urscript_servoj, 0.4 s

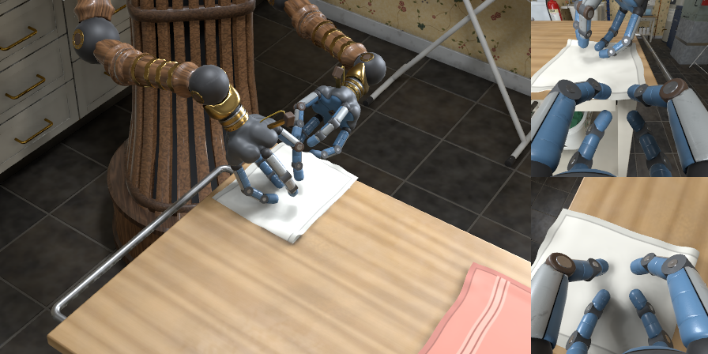R joints 10 37 -45 81 43 -75 107, 784 115 893, 25 54 -81, 40 -81 -42, 51, tips 0 -35 179, 35 0 179, 0 35 179, -35 1 179. L joints 0 -12 20 107 79 -67 56, 608 200 859, 69 -70 -21, -40 -60 69, 40, tips 0 30 179, 30 0 179, 0 -30 179, -30 0 179. Torso joints 390. Camera 2173 -187 2167, -74 14 -66, 16 99 2
servoj([0.1762, 0.6536, -0.7792, 1.4180, 0.7582, -1.3161, 1.8694]) # right
rq_move(189) # right
set_thumb([0.000, -0.035, 0.179]) # right
set_index([0.035, 0.000, 0.179]) # right
set_middle([0.000, 0.035, 0.179]) # right
set_ring([-0.035, 0.001, 0.179]) # right
servoj([0.0027, -0.2161, 0.3507, 1.8663, 1.3746, -1.1650, 0.9810]) # left
rq_move(203) # left
set_thumb([0.000, 0.030, 0.179]) # left
set_index([0.030, 0.000, 0.179]) # left
set_middle([0.000, -0.030, 0.179]) # left
set_ring([-0.030, 0.000, 0.179]) # left
set_torso([0.390])

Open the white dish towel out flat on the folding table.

servoj([0.1768, 0.6499, -0.7797, 1.4102, 0.7579, -1.3088, 1.8623]) # right
rq_move(176) # right
set_middle([-0.002, 0.044, 0.181]) # right
set_ring([-0.041, 0.004, 0.181]) # right
servoj([-0.0112, -0.1920, 0.3269, 1.8508, 1.3469, -1.1312, 0.9999]) # left
